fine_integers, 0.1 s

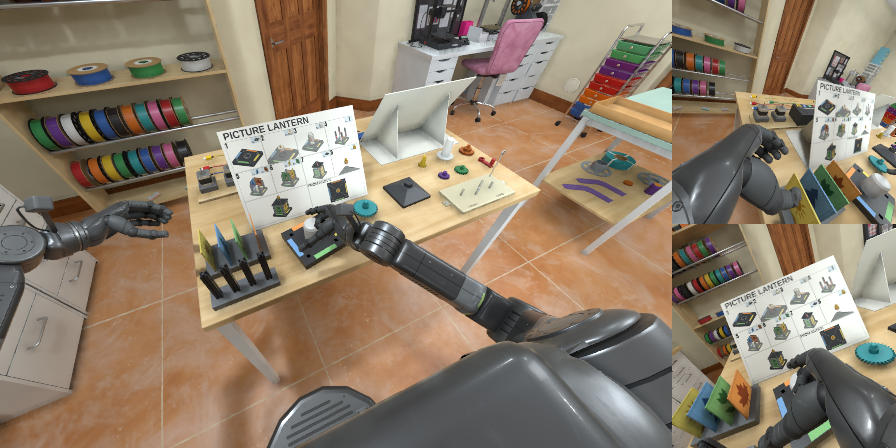R 474 -118 988, 38 75 -54, 90 -44 2, 72, tips 15 -12 123, 15 105 124, 6 44 74, -10 40 66, -22 39 59. L 582 195 1030, -7 -82 -57, -100 9 0, 50, tips 15 -14 124, 21 -79 126, 4 -79 125, -12 -80 122, -28 -82 109. Base. Head -23 48. Camera 66 -30 1466, 61 -26 -75, -38 -92 0
47405,-11837,98837,-20178,-12760,-11246,7158,1484,-1245,12285,1483,10462,12402,639,4363,7384,-984,4005,6616,-2156,3907,5922,58231,19526,102969,15579,-16960,8156,4992,1505,-1446,12433,2095,-7927,12564,410,-7949,12541,-1241,-8015,12163,-2764,-8225,10895,0,0,0,-3933,8397

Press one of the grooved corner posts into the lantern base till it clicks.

46919,-10675,98935,-19812,-13198,-11048,7187,1479,-1245,12251,1463,10519,12355,640,4369,7365,-985,4008,6631,-2138,3908,5924,58208,19552,102983,15570,-16957,8165,4987,1515,-1441,12434,2098,-7894,12561,406,-7991,12536,-1244,-8012,12160,-2759,-8287,10905,4,0,1,-3932,8395
